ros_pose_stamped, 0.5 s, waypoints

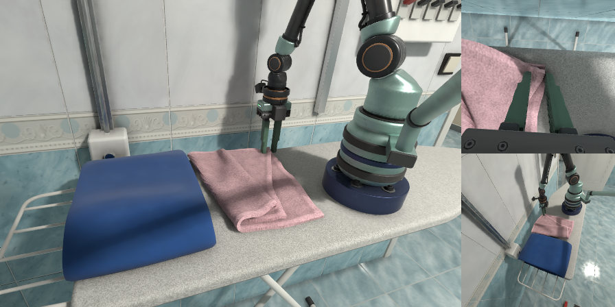R 249 -59 901, -1 0 -100, -73 -68 0, 20. Camera 69 610 1244, 36 -81 -47, -90 -43 5
pose: {position: {x: 0.2486, y: -0.0587, z: 0.9014}, orientation: {x: 0.916, y: -0.400, z: -0.003, w: 0.000}}
gripper: {position: 0.0203}

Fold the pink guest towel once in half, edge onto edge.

pose: {position: {x: 0.2468, y: -0.0549, z: 0.9417}, orientation: {x: 0.908, y: -0.419, z: -0.006, w: 0.001}}
gripper: {position: 0.0163}
